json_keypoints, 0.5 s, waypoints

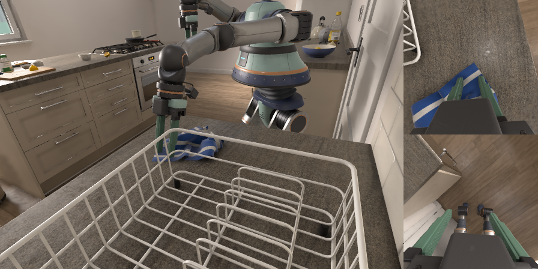R 404 74 1093, 0 0 -100, 0 -100 0, 80. L 603 478 925, 24 18 -95, 60 -80 0, 32. Camera 650 995 1236, -24 -85 -47, -95 30 -5
{"right": {"points": [403.8, 73.6, 1212.8, 403.9, 123.7, 1092.9, 403.8, 23.7, 1092.8]}, "left": {"points": [573.7, 456.2, 1039.7, 618.3, 456.9, 925.3, 587.4, 498.2, 925.2]}}

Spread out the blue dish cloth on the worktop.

{"right": {"points": [403.9, 73.8, 1212.8, 404.0, 123.8, 1092.8, 403.9, 23.8, 1092.8]}, "left": {"points": [593.4, 443.1, 1029.6, 655.7, 441.6, 923.9, 633.0, 487.9, 922.4]}}
